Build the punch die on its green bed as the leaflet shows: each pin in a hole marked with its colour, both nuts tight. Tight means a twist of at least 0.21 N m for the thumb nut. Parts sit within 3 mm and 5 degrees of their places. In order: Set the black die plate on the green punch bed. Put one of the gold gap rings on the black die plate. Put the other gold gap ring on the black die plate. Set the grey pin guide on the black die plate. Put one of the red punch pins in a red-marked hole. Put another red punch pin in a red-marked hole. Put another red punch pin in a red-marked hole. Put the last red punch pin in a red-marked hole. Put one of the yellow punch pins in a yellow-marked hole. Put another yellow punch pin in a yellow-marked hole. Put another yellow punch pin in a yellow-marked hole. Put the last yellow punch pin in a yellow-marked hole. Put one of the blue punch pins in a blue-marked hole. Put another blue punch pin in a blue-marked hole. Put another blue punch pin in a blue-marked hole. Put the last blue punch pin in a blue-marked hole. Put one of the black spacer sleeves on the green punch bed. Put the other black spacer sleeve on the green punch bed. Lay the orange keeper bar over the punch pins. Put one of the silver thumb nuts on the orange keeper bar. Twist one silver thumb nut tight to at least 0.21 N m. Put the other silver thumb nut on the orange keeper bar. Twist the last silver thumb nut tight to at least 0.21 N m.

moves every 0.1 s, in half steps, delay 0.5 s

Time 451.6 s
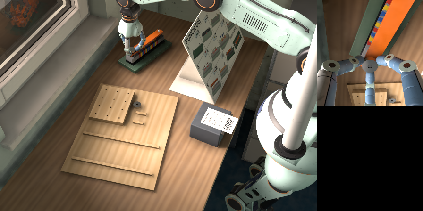C548 R475759563500600500571500430028t500478646i519511646m481511646e544664521

R497500500500606500500t500511496i486493493m513490493
R500500500500606500500t500512495i484492492m513489492
R500500500500606500500t500513494
R499500501500604500500
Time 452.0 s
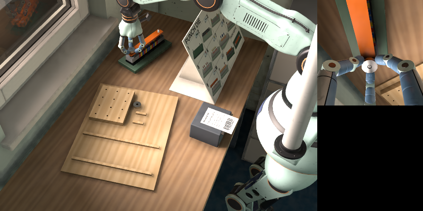C548 R476759563500600500518500402026t500479646i519508647m482511646e544664521

R499500501500606500500m513488492
R499500501500604500500
R500500500500604500500
R500500500500606500500
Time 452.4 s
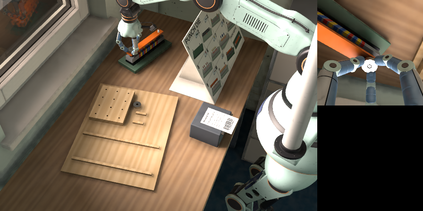C548 R475760563499600500436500423022t500480646i517508645m485511646e544664521

R500500500500604500500
R501500501500604500500
R501500501500606500500
R500500500500606500500
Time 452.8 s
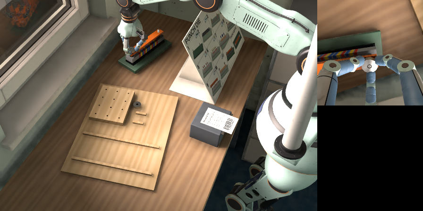C548 R475760563499600500400500490022t500480646i517508646m485511646e544665521

R500500500500606500500
R500500500500604500500i484492492m513486492
R500500500500604500500
R500500500500604500500m511485492
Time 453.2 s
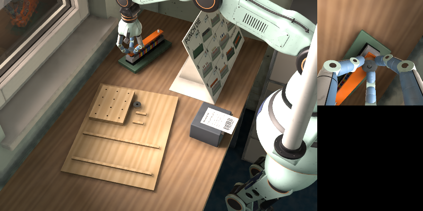C548 R475760564500600500423499564022t500480646i517508646m485511646e544665521

R501500499500606500500
R499500499501608499500i485494492m509484492
R499500499501606499500
R499500499500606500500
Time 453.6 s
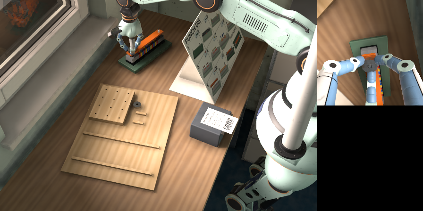C548 R475760564500600500490500600022t500480646i518507646m486512646e544665521

R499502499500606500500i483495492m508481492
R497502500501602499500i481497492m506479492
R500502500501578499500
R500500500500552500500t501513494i483501493m509481491
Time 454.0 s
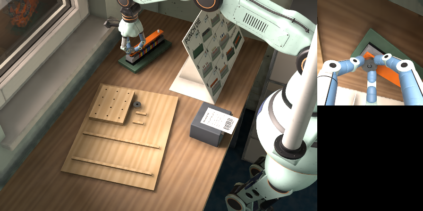C548 R476760564500600500563500578022t500480646i517506646m487512645e544665521

R501500499500540500500
R500500497500536500500t501510495i484503494m511485491
R500500497500536500500t501511495i483505494
R503500500501532499500t501510495m514490491
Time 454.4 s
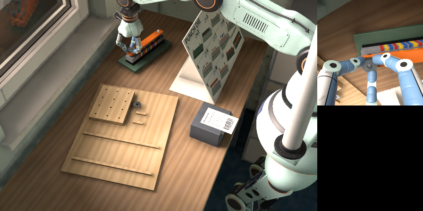C548 R476760564500600500598500521020t500481646i517503645m488512645e544665521

R503500500501522499500t501510496i480506494m515492492
R501500499500500500500t501510495i479507493
R503500500t501509496i477508493
hold
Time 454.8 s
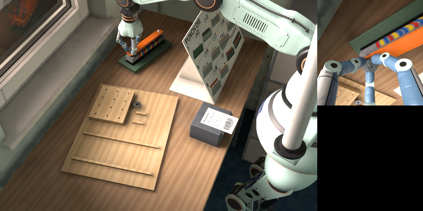C548 R475760563499600500598501479019t500483645i518502644m482505645e544664521

Rt501509495i476508492m515490491
hold
R500500500500500500500t501509495m516490490
hold
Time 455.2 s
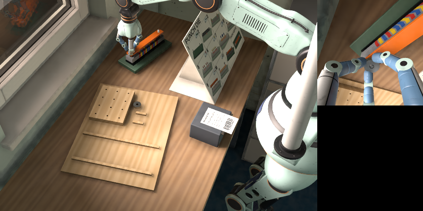C548 R475760563499600500594501466020t500484645i520501645m483506645e544665521

Rt501508496m517490490
hold
hold
R500500500500500500500t501508497m517491491
Rt501507497i475507491
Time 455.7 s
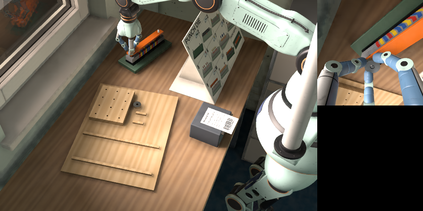C548 R474760563499600500595501468021t500484644i520503646m482507646e544665521

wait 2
Rt501506497i478502491m516492491
Rt500503499i492499497m508496497
Rt500499500i501500500m499500500
Rt500497500i502502500m498501500
Rt500496500i503503500m496502500
hold
Ri501503500
Rt500498500i499503500m499501500
Rt500497501i499504501
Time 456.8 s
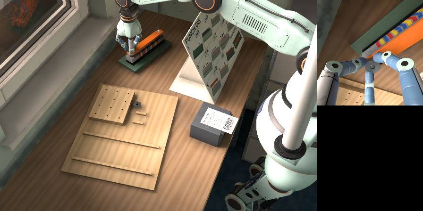C548 R474760563499600501595501468022t500485645i521503646m482509646e544665521

Rt500496501i498504501m500501500
Ri498504500m500501500
Rt500498501i499503501
Ri499502500m500501500
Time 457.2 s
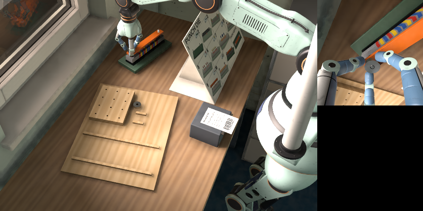C548 R474760563499600500595501468029t500480645i524505646m479510646e544665521

Rt500496500i502503500m497502500
R501500499t500495500i503503500m496503500
R504498498
hold
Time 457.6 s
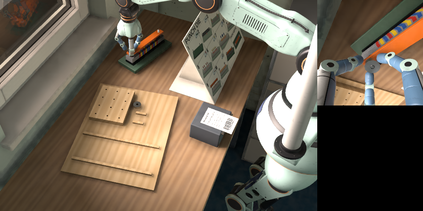C548 R474759564499600501595501468032t500477646i523510646m479511646e544665521

hold
R501484499499498499500
R501458496500492500500
R504456473500466500500
R507474443500436500500
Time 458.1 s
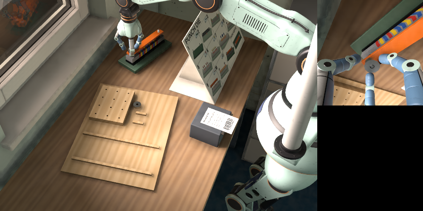C548 R475759563499600501595501468040t500472646i524514646m475514646e544665521

R510494429500416500500
R510502429500406500500
R510506435499404499500
R509508439499404499500
